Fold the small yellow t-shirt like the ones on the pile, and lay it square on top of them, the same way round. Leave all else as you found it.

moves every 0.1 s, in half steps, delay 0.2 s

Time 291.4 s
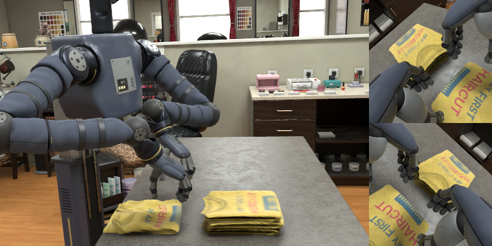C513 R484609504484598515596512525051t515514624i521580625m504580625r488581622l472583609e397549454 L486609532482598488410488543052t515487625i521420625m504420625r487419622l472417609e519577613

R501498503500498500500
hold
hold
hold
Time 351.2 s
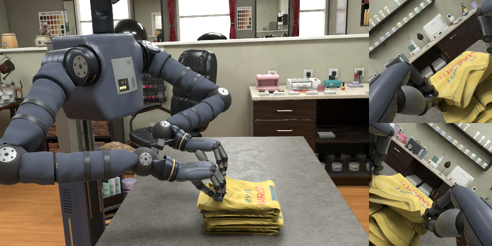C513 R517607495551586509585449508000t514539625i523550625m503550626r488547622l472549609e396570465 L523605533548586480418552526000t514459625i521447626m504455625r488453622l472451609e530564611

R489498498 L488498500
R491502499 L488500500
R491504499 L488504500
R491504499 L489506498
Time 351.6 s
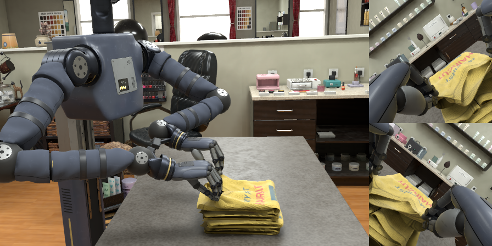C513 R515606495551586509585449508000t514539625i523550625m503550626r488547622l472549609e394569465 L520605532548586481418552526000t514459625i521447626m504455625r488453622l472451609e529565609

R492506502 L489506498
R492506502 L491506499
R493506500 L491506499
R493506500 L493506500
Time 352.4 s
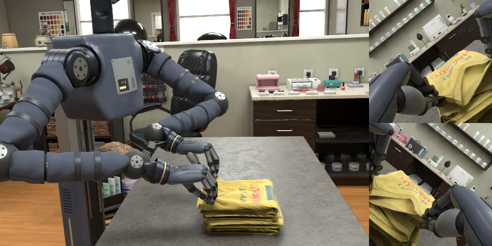C513 R512608494551586509585449508000t514539625i523550625m503550626r488547622l472549609e391568466 L517607532548586481418552526000t514459625i521447626m504455625r488453622l472451609e527567607

hold
hold
L500500500
hold
hold
hold
hold
hold
hold
hold
hold
hold
hold
hold
hold
hold
hold
hold
hold
hold
hold
hold
hold
hold
hold
hold
hold
hold
hold
hold
hold
hold
hold
hold
Lm501504498
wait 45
R497502501 L499504502e493514507
R497504501 L499508502e490520512
R497506501 L499510502e490520512
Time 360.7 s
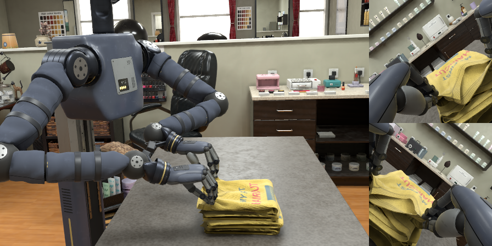C513 R512608494551586509585449508000t514539625i523550625m503550626r488547622l472549609e391569466 L517607532548586481418552526000t514458624i521447626m504454625r488453622l472451609e527567607

R497508501 L499508502e491518511
R497510501 L499510502e491518511
R498508499 L499510502e488518511
R498508499 L499508502e488516511
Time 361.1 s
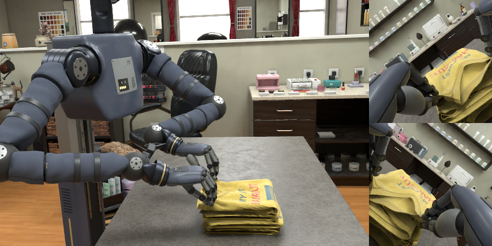C513 R511610495551586509585449508000t514539625i523550625m503550626r488547622l472549609e390569466 L516609532548586481418551526000t514458624i521447626m504454625r488453622l472451609e524571610

R497508501 L499506502e491514511
hold
L500502500
hold
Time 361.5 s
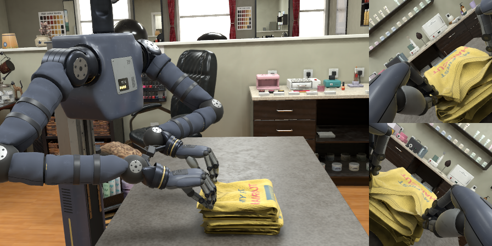C513 R511611494551586509585449508000t514539625i523550625m503550626r488547622l472549609e390569467 L516610532548586481418551526000t514458624i521447626m504454625r488453622l472451609e522575612

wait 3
R498498499t503520492i497489495m501495497r499501500l500501500 L499498502t502484494i499513495m500503498r500499500l500499500e497506505
Rt502507497i498501500m501505500r499509501l497509502 L499496502t502497498i500501499m499492501r499489501l498491502e493512507
R499496502t501486499i500521502m501520500r499525501l498523502 L499494502t501517501i500485501m499477502r499478501l498479502e492514509
R499496502t501475499i500528500m501526501r500527501l501529499 L500494500t500529501i499478499m499468502r499469501l500473500e491512506
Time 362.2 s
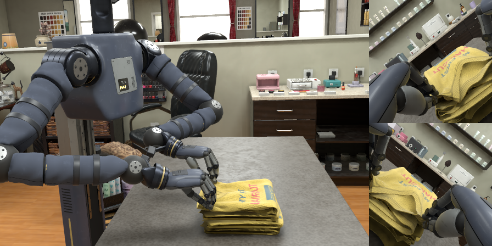C513 R511611494551586509585449508000t514539625i522550625m503550626r488547622l472549609e390569467 L516611532548586481418551526000t514458624i522447627m504454625r488453622l472451609e522575612

Rt501474500m500518499r501517499 L500496500t500527501i499480499m500477500r501479499e491512506
R498498499t500486500i499512498m500511499r501509499 L499494502t500514499i499487498m501488498r501489498l502491499e490512508
R498496499r500506499l501504499 L497494501i500494499l501494499e490512508
R499496502 L497496501e491510506
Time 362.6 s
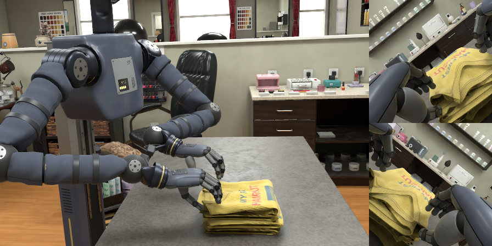C513 R510611494551586508585449508035t515523625i522572627m504572626r487573623l471576610e389569467 L516610532548586481418551526034t515478625i521429627m503427627r486426623l471427611e520578614

R499498502 Le495506504
hold
hold
hold
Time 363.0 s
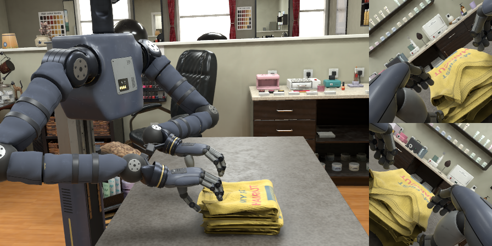C513 R510610494551586509585449508050t515514625i521579625m504579625r487580622l472582609e389569467 L516609533548586481418551526050t515486624i521421625m504420625r487420621l472418610e518580615

R497494501501500503500 L494498501500500507500
R494490501499500504500 L490498501501500513500
R494486501499500504500 L490498501502500516500
R494486501501500506500 L490500501502500516500
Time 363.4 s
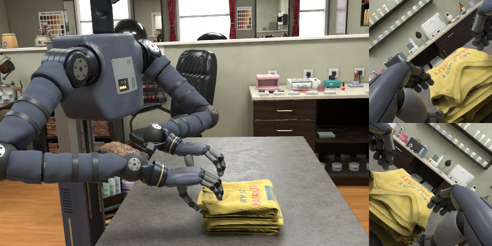C513 R510610494550586509586449508050t515514625i521579625m504579625r487580622l472582609e389568466 L515609533546587481417550526050t515486624i521421625m504420625r487420621l472418610e518580615

R494486501501500506500 L490500501502500516500
R494486501501500506500 L488500500503500514500
R494486501500500507500 L490502501501500513500
R494484501500500507500 L492508502501500510500
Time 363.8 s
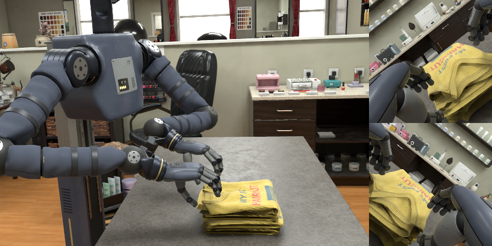C513 R508607494547588509588453508050t515514625i521579625m504579625r487580622l472582609e389565464 L512609533535592482412539527050t515486624i521421625m504420625r487420621l472418610e517581616

R496484499500500507500 L493512503501500510500
R497484501501500506500 L493514503501500510500
R497486501501500506500 L492512502501500510500
R496486502500500507500 L490508501502500508500
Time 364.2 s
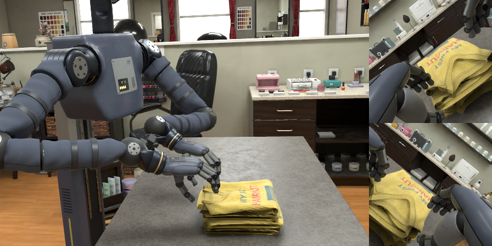C513 R507604495542590509590457508050t515514625i521579625m504579625r487580622l472582609e390561461 L511610533528594483409532527050t515486624i521421625m504420625r487420621l472418610e516582617

R496484502500500507500 L487506501501500506500
R497482501500500507500 L484506502499500504500
R497482501500500507500 L484504502499500504500
R496484502503500507500e509478487 L486502503501500506500e498500496
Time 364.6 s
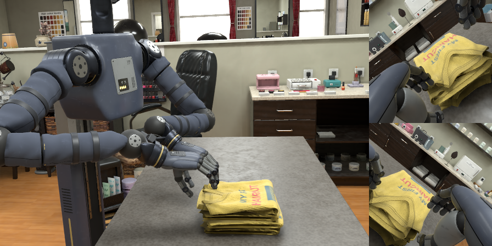C513 R506601495538592509592462507050t515514625i521579625m504579625r487580622l472582609e391558459 L508613533522596484407526527050t515486624i521421625m504420625r487420621l472418610e515584617

R499484502503500507500 L487498501501500506500
R500484500500500507500 L490494501
R499486502500500507500 L493488500501500503500
R497484501500500507500 L494480501499500504500
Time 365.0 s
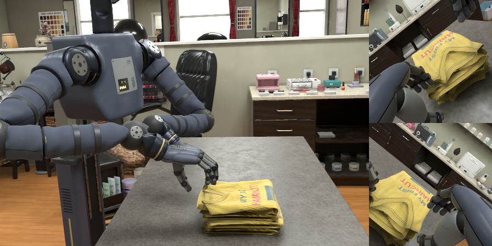C513 R506598495533594510594466507050t515514625i521579625m504579625r487580622l472582609e393553457 L505613534519597484407523527051t515486624i521420625m504420625r487420621l472418610e514584617

R500484500501500506500 L494470501499500504500
R501484498501500506500 L496468502501500503500
R500492500 L497478501
hold
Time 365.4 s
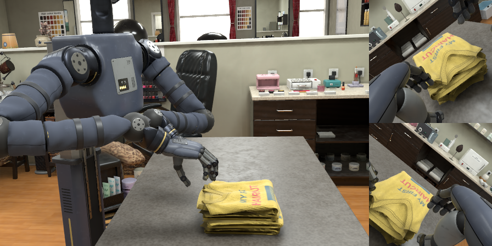C513 R505594495528595511595471507050t515514625i521579625m504579625r487580622l472582609e395552455 L503608534516597484406520527051t515486624i521420625m504420625r487420621l472418610e514584616

hold
hold
R503492499501500503500t500493500i500507500m500508500r500507500l500507500 L504488501501500503500t500508500i500492500m500492500r500492500l500492499
R504484498500500507500t500484500i500516500m500516500r500516500l500514498 L507476500501500506500t500517500i500483500m500483500r500484500l501488498
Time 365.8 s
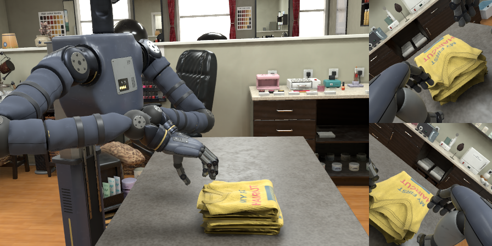C513 R505593495527596511596472507050t515514625i521579625m504579625r487580622l472582609e396551455 L503606534516597484406520528051t515486624i521420625m504420625r487420621l472418610e514584615

R504480498500500507500t500478499i500519501m500523500r500521500l500518494 L509470501501500506500t500519500i500479500m500477500r500481500l500484495e513486494
R504478498502500508500t500481498i500518499m500519500r500519500l500514494 L512466500501500506500t500518499m500482500r500482500l500488495
R505474496501500510500 L512462500500500507500i500493499l500491495
R505474496501500510500 L510460499500500507500i500496499l500495497e519480489
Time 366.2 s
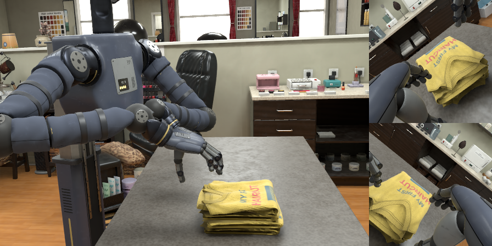C513 R506590495523597511597476506090t515495624i521599626m504600626r487600622l472599605e397550454 L504601534513598485405517528090t515505624i521399626m504400626r487401622l472402606e515582614

R505476496501500510500 L510462499500500507500e565424481
R505476496502500508500 L513464502501500506500e573408483
R507474497502500508500 L517462504503500507500e546434492
R507472497501500510500 L515458503502500508500e527458496
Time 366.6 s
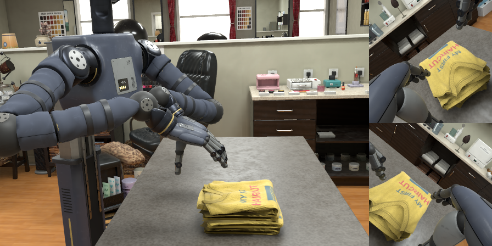C513 R507585494516598512598483506096t515488623i521605624m504606626r487607622l472604603e401550453 L507593534508598484405512528096t515512623i521395625m504394625r487394622l473398604e522575611

R505472496500500512500 L513454502502500508500e525458495
R505472496501500510500 L512456500502500508500e525456495
R506472494502500511500 L513458499500500507500e521460497
R508472496502500511500 L514458497500500507500e520460499
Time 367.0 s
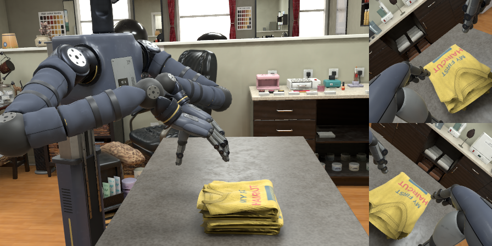C513 R507579493509599513599491506096t515488623i521605624m504606626r487607622l472604603e407550452 L509584534502599486404506528096t515512623i521395625m504394625r487394622l473398604e530563610

R507474497501500510500 L512460500500500507500e522454500
R504476498499500509500 L512464503500500507500e521450502
R504476498500500507500 L511468505501500506500e518454505
R504478498500498507500 L511468502501500506500e514462504
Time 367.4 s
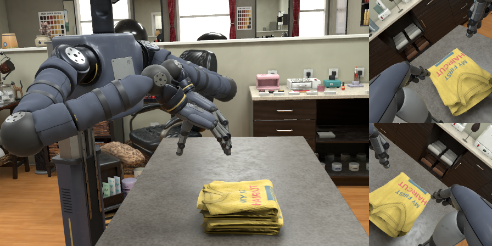C513 R508574492501599514600498506096t515488623i521605624m504606626r487607622l472604603e413550452 L512576534497599486404501528096t515512623i521395625m504394625r487394622l473398604e535553609

R503486499501498506500 L507476500e509472501
R500494500 L503488499501500503500
hold
hold
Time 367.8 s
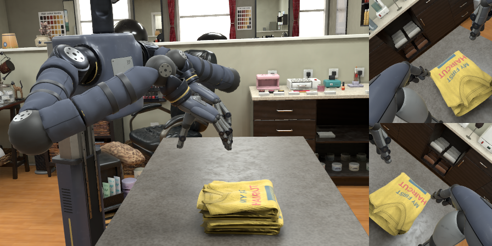C513 R509570492496599514600503507096t515488623i521605624m504606626r487607622l472604603e417549452 L514570534494599486404498528096t515512623i521395625m504394625r487394622l473398604e538545610

R500500500
hold
hold
R501502498
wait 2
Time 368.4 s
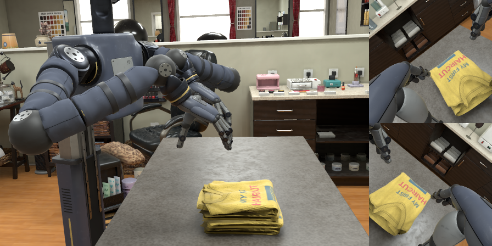C513 R509570492496599514600503507096t515488623i521605624m504606626r487607622l472604603e417549452 L513570534493599487404497528096t515512623i521395625m504394625r487394622l473398604e538545610

hold
hold
hold
hold
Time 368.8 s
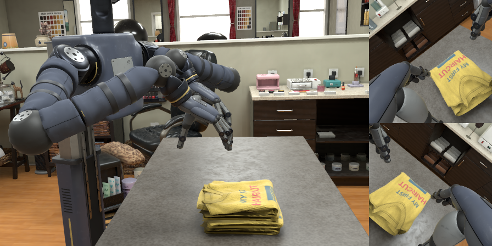C513 R509570491496599514600503507096t515488623i521605624m504606626r487607622l472604603e417549452 L513570534493599487404497528096t515512623i521395625m504394625r487394622l473398604e538545610

hold
hold
hold
hold
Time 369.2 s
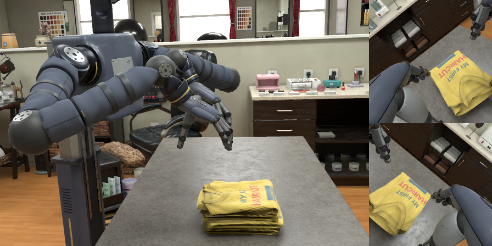C513 R509570491496599514600503507096t515488623i521605624m504606626r487607622l472604603e417549452 L513570534493599487404497528096t515512623i521395625m504394625r487394622l473398604e538545610

done
